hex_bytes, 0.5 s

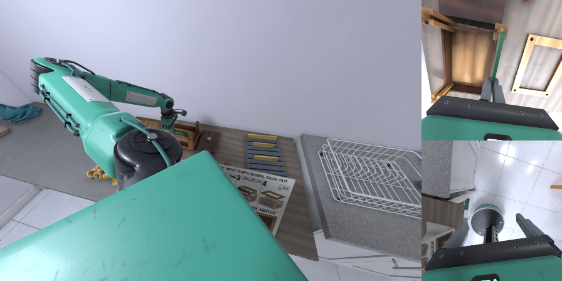R 495 458 -160, 0 100 0, 21 0 -98, 110. L -233 608 620, 0 100 0, -25 0 -97, 5. Base. Head 58 48. Camera 751, 0 75 67, 100 0 0

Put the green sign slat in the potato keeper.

8008008008008008000007FF7FC873800800800FFF800800800800800
